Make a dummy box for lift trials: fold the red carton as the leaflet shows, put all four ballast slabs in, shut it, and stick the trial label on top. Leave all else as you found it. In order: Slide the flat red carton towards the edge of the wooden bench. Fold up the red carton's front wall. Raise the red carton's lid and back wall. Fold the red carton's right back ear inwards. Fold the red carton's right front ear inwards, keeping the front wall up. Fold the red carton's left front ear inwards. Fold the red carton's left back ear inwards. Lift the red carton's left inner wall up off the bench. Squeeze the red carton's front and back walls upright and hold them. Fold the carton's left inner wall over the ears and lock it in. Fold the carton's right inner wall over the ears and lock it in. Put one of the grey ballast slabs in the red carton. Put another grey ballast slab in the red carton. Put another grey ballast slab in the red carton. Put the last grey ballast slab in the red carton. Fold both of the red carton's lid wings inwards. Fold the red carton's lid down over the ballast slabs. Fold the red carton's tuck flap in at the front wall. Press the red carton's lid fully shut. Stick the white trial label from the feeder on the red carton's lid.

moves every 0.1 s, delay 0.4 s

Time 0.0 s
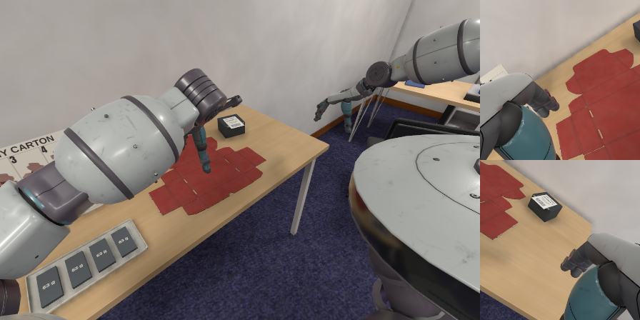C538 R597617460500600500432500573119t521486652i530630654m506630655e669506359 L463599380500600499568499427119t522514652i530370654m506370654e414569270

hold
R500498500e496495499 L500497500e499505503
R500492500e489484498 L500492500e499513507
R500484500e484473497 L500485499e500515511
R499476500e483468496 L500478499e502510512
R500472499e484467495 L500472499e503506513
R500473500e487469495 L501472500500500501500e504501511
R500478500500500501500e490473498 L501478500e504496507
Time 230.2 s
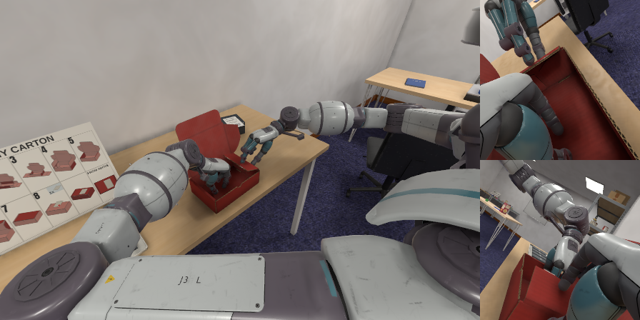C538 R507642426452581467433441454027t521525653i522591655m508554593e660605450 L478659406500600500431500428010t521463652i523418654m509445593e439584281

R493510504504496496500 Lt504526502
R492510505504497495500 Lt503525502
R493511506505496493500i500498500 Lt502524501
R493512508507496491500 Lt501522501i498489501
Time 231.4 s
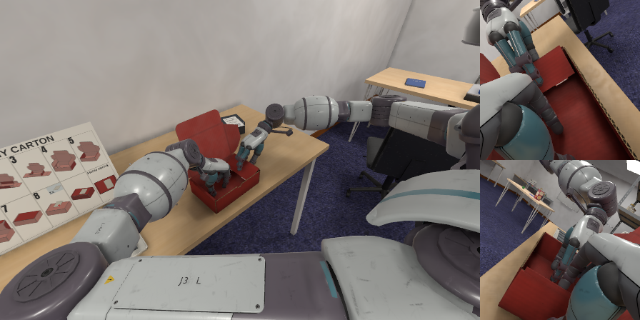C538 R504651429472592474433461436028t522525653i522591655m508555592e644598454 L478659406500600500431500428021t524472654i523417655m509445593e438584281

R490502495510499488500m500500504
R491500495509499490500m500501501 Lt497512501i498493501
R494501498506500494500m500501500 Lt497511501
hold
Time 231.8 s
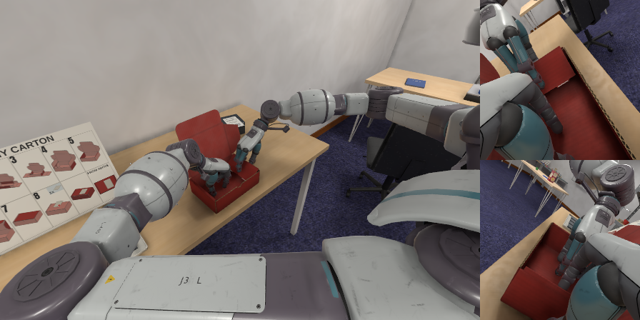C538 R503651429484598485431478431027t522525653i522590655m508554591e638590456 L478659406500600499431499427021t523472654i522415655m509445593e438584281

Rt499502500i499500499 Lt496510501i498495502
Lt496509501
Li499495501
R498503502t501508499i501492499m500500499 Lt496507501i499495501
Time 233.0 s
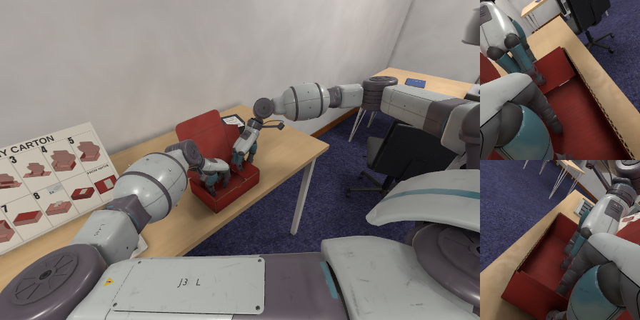C538 R502652429495600495430493429007t522536651i525572651m509554589e631583457 L478659405501600500431500427021t522472653i522415655m509445593e438584280

R501505506497500502500t503523493i504478492m500500496 Lt494500500
R501505506497500502500i504476491m500500497 Li500502501
Lt494499500
R499505504t503519493i504474490m500501498 Lt494498500i500503500
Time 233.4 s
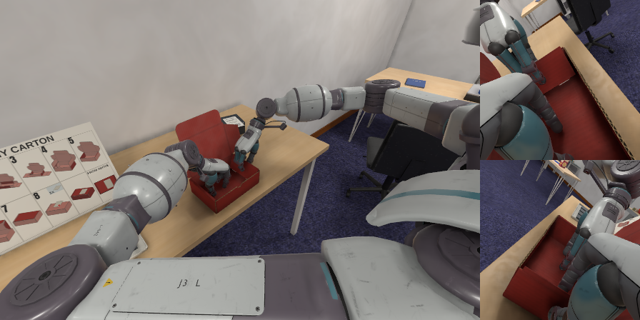C538 R503652430490599491431487429003t522541651i524575653m509554584e634586457 L478659405501600500432500427020t522470653i522413655m509445593e438584280

R498508504 Li500503500
R498510504e499499500 Lt494497500i500504500
R499512504 Lt494497500
R498514503 Lt494496499i501506499
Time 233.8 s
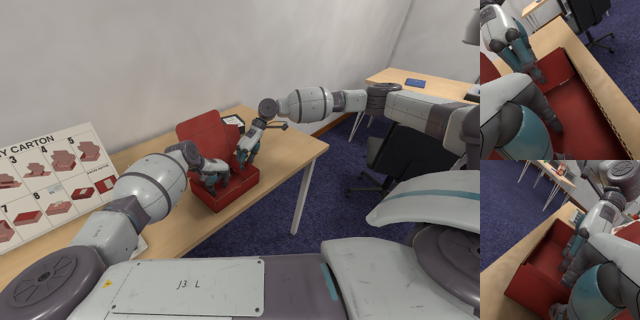C538 R504652430487598488432482429000t522544651i524576654m509554580e637588456 L478659405501600500432501427020t522470653i522413655m509445593e438584280

R498516503t503516495m500501500
R498518503t502517494i504476491 Lt494495499i501506499
R498520503 Li501507499
R497521502 Lt493493499
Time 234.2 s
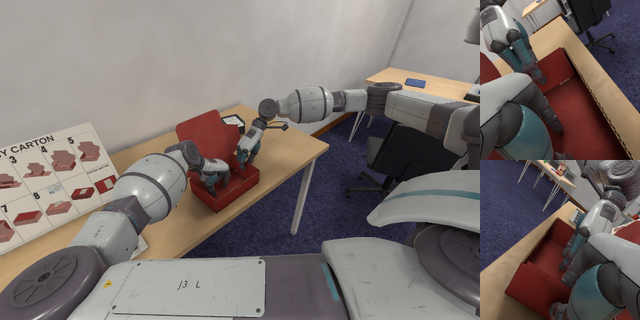C538 R504652431487598488432482429000t522546650i524575654m509555579e636588456 L478659405501600501432501427020t522470654i522414656m509445593e439584280

R497522502 Li501508499
R497524502 Lt494492499
Lt494492498i501509498
Lt494492498
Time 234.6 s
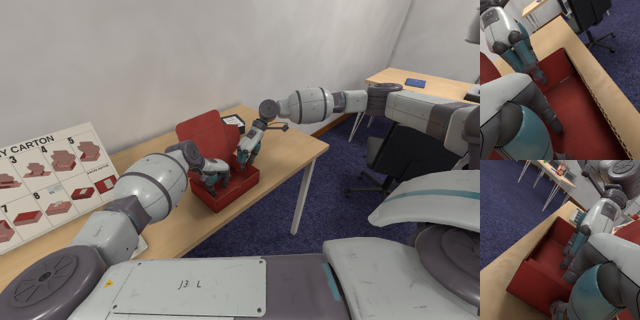C538 R504653431487598488432482429000t522549649i524573653m509556579e637589456 L478659405500600501432501427020t522470654i522414655m509445593e439584280

Lt495491498i501509498
hold
hold
R497525502t502513496i504481493m500499500 Lt496490498i501508498
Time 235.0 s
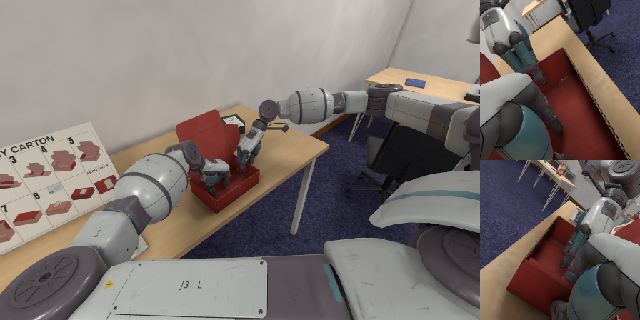C538 R504654431486598488432482429000t522549649i524571653m509557578e637589456 L478659405500600500432500427019t521470654i522414655m509445593e439584280

R497526502t502511497i503484494
R497528502t501510497i502485494 Lt497490498i501508499
R497529502t501509498i501487495
R498530502t501509498i502488496 Lt498492499i500501501
R498530503t501509497i502489496 Li500500501
Rt501510497i502490497 Lt499491499i500498501
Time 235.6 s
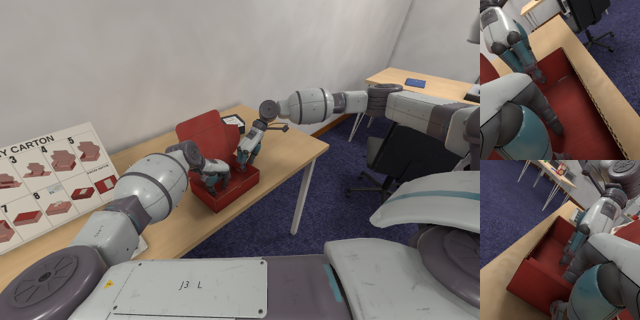C538 R504654431486598489432482429000t523548649i526571653m509557578e637589456 L478659404500600499432499427014t519467653i523421653m509445593e439584280

Rt501510497 Li499497501
Ri501491497 Li499496501
Lt500492499i499495501
Li499494501
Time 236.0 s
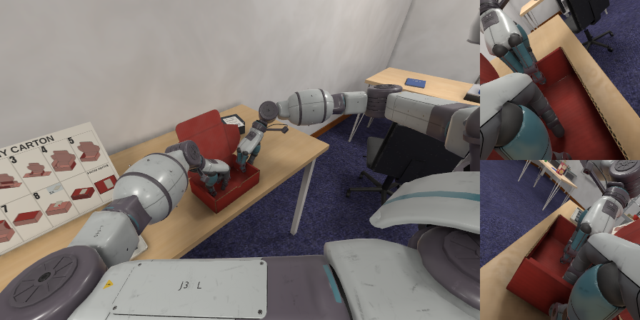C538 R504655431486598489432482429000t522545651i525569652m509557576e636590456 L478659404500600499431499427013t519467653i524423654m509445593e438584280

Li499493501
L496505505499500499500t501493499i499493501
Lt501494499i498492501
R500527504 Lt502500500
R500527504 Lt501506501i499495501
Lt501507501
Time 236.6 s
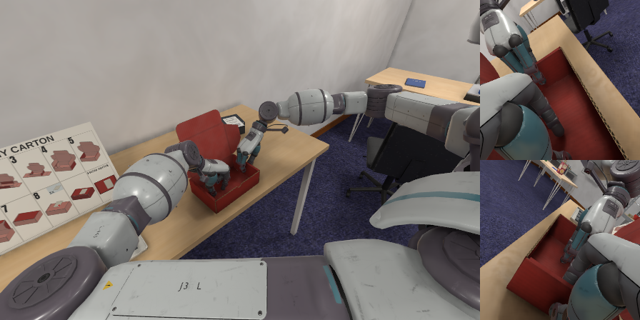C538 R504655431486598489432483429000t522545651i525569652m509557576e636590456 L478659404500600500431499427012t520466653i523421654m509445593e438584280

L498506503500500500500
L499506503
L498504503
Li499496501
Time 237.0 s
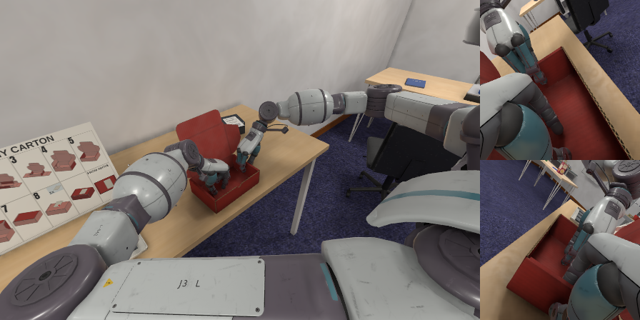C538 R504655431486598490432483428000t523545651i525569652m509557576e637590456 L477659404500600499431499427010t521462652i523417654m509445593e439584281

L497504504
hold
Li499499500
hold
L498503503
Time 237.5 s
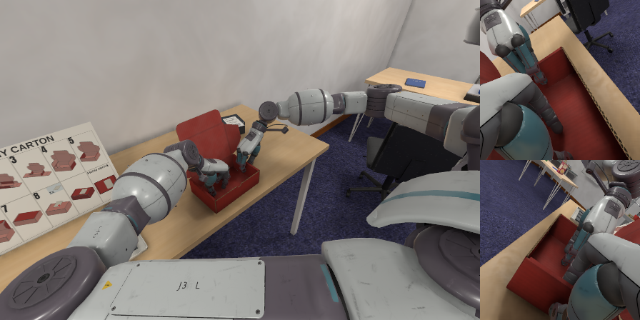C538 R504655431486598490432483428000t523545651i525569652m509557576e637590456 L477659404500600500431500427016t521467653i522415655m509445593e439584280

Li500501500
hold
hold
R500526503t500509497i501492497m500499502
R499522503499500496500t500504499i501496499 Lt500504500i500498499
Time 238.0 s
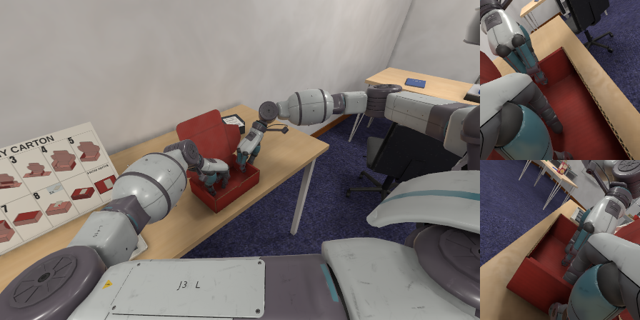C538 R504655431486598490432483428000t523545651i525569652m509557576e637590456 L477659405500600500431500427017t521467653i522414655m509445593e439584280

R499517502500500495500t500499500i500500501m500500501 Lt500507500i499494499
R498512502500500495500i500501500 L497504503t500510500i499490499
R498507501501501495500t500499500m500500501 Lt500507500i498491499
R498501501502501495500i500501499 Li499493500
R498496501502500495500t500498500i500503500m500500503
R498492500503500495500t500493501i499507501m500498504 L500502500i500500501
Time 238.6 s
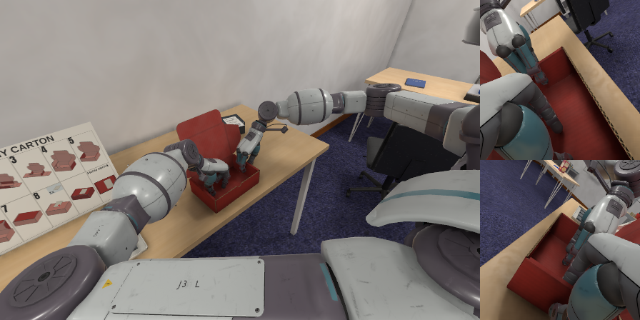C538 R504655431487599490432484428000t523545651i525570652m509557576e636589456 L477659405500600499431500427018t521469653i522414655m509445593e438584280

R499487499504500495500t499487502i498513502m500499504e492482502 L500501499t500501500i500501500
R499479498503500496500t499485502i497516502m500499506e494477503 L501492497501501499500i500502500
R500471499502500497500t499487501i498514501m500499510 L503481496501502499500i500502500
R504467501502501498500t500491500m500498509 L502466497500502500500i500502500
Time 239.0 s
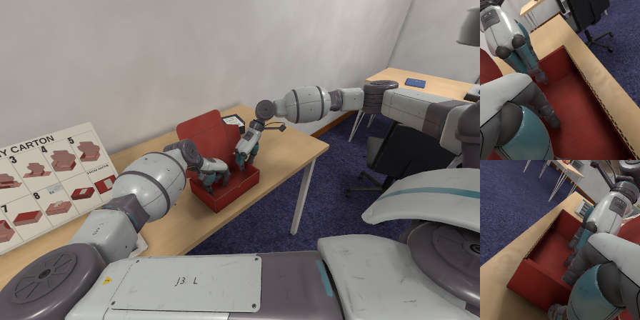C538 R504654431493600494431491428002t523543651i525572652m509557577e633586457 L477659406500600499431499427031t521477653i521404654m509445593e438584280

R509467504502503499500t500495500i500504500m500499508 L499456498e497480496
R517470510501505499500i500502500 L494452495500501500500e497478493
R524473515500507499500m500500503 L489456488500502500500
R528475518499509500500 L478469478
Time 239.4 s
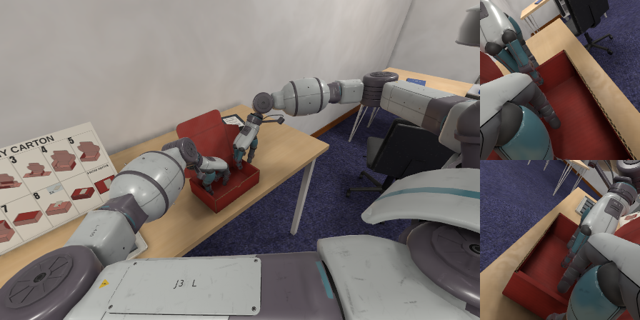C538 R503646431499600498431498428024t522528653i522589655m509555584e631578458 L477655405501600500430501428031t521477653i521405654m509445593e438583279

R528476518499509500500e537486500 L468482470
R528476517499509500500e535484499 L463491465
R525477516500508500500 L464493466
R517487510500505499500 L477498478
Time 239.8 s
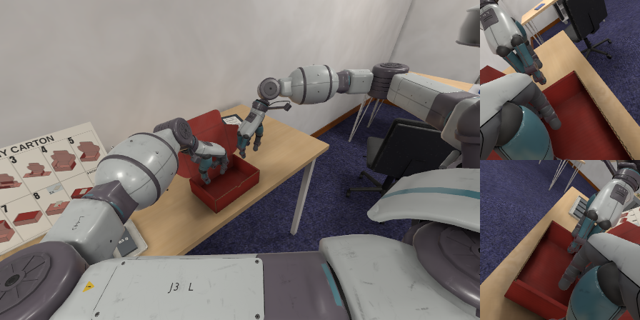C538 R508635434500600501427501431030t521523653i522593655m509554592e639570459 L476639403500600500429501430031t521477653i521406655m509446593e437575276

R507495505 L491499492
hold
hold
L500501501499500500500
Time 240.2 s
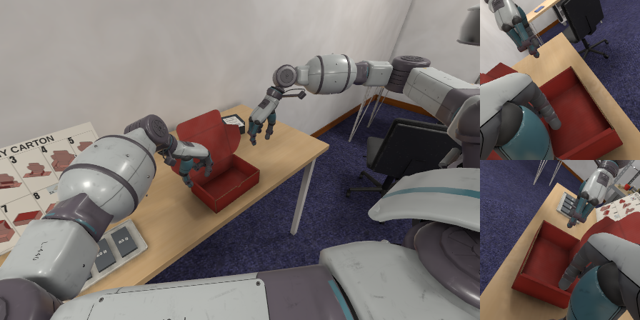C538 R521623442499600500418500442031t522523653i522593655m509554593e653565458 L461631390501600501428501430031t521477653i521406655m509446593e437573262

hold
R501500498
R501499498
R502498498
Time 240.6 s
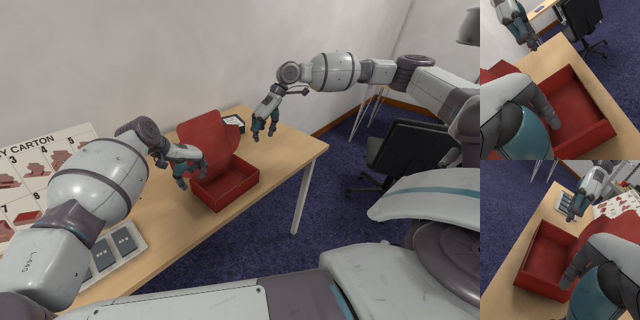C538 R523622443500600500417500444031t522523653i522593655m509554593e655564458 L459631388501600500428501430031t521478653i521406655m509446593e438573260

L500501500
R501500499
hold
hold
